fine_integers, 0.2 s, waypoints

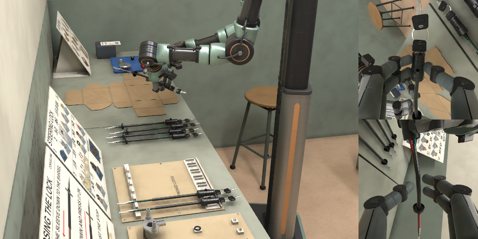R 475 6 180, 48 85 -21, 1 24 97, 12, tips 0 -15 145, 12 14 147, -12 15 147. L 404 66 165, -16 -67 -73, 46 60 -66, 15, tips 0 16 144, 12 -16 145, -12 -16 146. Base. Camera 212 1824 804, 7 -91 -41, -100 -8 1
47543,583,18029,4402,21339,16762,1242,0,-1516,14544,1152,1418,14657,-1152,1454,14693,40422,6628,16464,7800,27908,-11527,1531,0,1609,14429,1151,-1622,14527,-1151,-1642,14552,0,0,0

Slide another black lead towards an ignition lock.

48805,-1975,18628,4527,21398,16911,1263,0,-1526,14541,1151,1407,14658,-1152,1392,14687,40349,6612,16507,7803,27908,-11515,71,0,-415,13512,1152,-19,13901,-1152,127,13779,1,-2,0
